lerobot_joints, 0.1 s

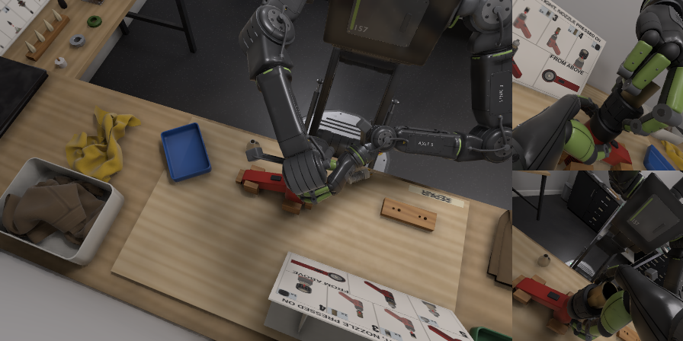R joints 105 1 -121 45 -36 111 37, 492 -68 208, 0 0 -100, -100 -3 0, 67, tips 15 6 124, 24 88 126, 6 88 125, -10 40 66, -22 39 59. L joints 41 29 -69 112 -7 -44 136, 491 -68 129, 25 -90 -34, -96 -27 0, 52, tips 16 -15 124, 24 -82 125, 6 -84 125, -10 -43 56, -22 -42 51. Torso joints 407. Camera 857 -14 962, -38 -19 -91, -36 93 -4
{"right_j1.pos": 105.3, "right_j2.pos": 1.5, "right_j3.pos": -120.6, "right_j4.pos": 45.0, "right_j5.pos": -36.1, "right_j6.pos": 111.3, "right_j7.pos": 37.3, "right_grip.pos": 70, "right_thumb_x.pos": 14.7, "right_thumb_y.pos": 5.6, "right_thumb_z.pos": 124.4, "right_index_x.pos": 23.7, "right_index_y.pos": 87.7, "right_index_z.pos": 125.6, "right_middle_x.pos": 5.8, "right_middle_y.pos": 87.9, "right_middle_z.pos": 125.5, "right_ring_x.pos": -9.8, "right_ring_y.pos": 40.1, "right_ring_z.pos": 65.6, "right_little_x.pos": -21.7, "right_little_y.pos": 39.1, "right_little_z.pos": 59.1, "left_j1.pos": 40.6, "left_j2.pos": 28.9, "left_j3.pos": -68.9, "left_j4.pos": 112.5, "left_j5.pos": -7.3, "left_j6.pos": -43.8, "left_j7.pos": 135.7, "left_grip.pos": 55, "left_thumb_x.pos": 15.9, "left_thumb_y.pos": -15.4, "left_thumb_z.pos": 124.2, "left_index_x.pos": 24.3, "left_index_y.pos": -81.9, "left_index_z.pos": 125.0, "left_middle_x.pos": 6.4, "left_middle_y.pos": -83.8, "left_middle_z.pos": 125.5, "left_ring_x.pos": -10.2, "left_ring_y.pos": -42.6, "left_ring_z.pos": 56.1, "left_little_x.pos": -22.0, "left_little_y.pos": -41.6, "left_little_z.pos": 50.6, "t1.pos": 407.1}

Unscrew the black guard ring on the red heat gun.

{"right_j1.pos": 106.1, "right_j2.pos": 8.3, "right_j3.pos": -119.6, "right_j4.pos": 50.7, "right_j5.pos": -29.3, "right_j6.pos": 100.9, "right_j7.pos": 57.7, "right_grip.pos": 64, "right_thumb_x.pos": 14.7, "right_thumb_y.pos": 10.6, "right_thumb_z.pos": 124.4, "right_index_x.pos": 23.7, "right_index_y.pos": 83.7, "right_index_z.pos": 125.6, "right_middle_x.pos": 5.8, "right_middle_y.pos": 82.9, "right_middle_z.pos": 125.5, "right_ring_x.pos": -9.8, "right_ring_y.pos": 40.1, "right_ring_z.pos": 65.8, "right_little_x.pos": -21.5, "right_little_y.pos": 39.1, "right_little_z.pos": 59.2, "left_j1.pos": 40.5, "left_j2.pos": 29.0, "left_j3.pos": -68.9, "left_j4.pos": 112.5, "left_j5.pos": -7.3, "left_j6.pos": -43.7, "left_j7.pos": 135.7, "left_grip.pos": 39, "left_thumb_x.pos": 16.9, "left_thumb_y.pos": -36.4, "left_thumb_z.pos": 120.2, "left_index_x.pos": 23.4, "left_index_y.pos": -71.9, "left_index_z.pos": 124.0, "left_middle_x.pos": 6.9, "left_middle_y.pos": -73.9, "left_middle_z.pos": 123.4, "left_ring_x.pos": -10.6, "left_ring_y.pos": -42.1, "left_ring_z.pos": 56.0, "left_little_x.pos": -21.3, "left_little_y.pos": -40.8, "left_little_z.pos": 51.0, "t1.pos": 407.1}
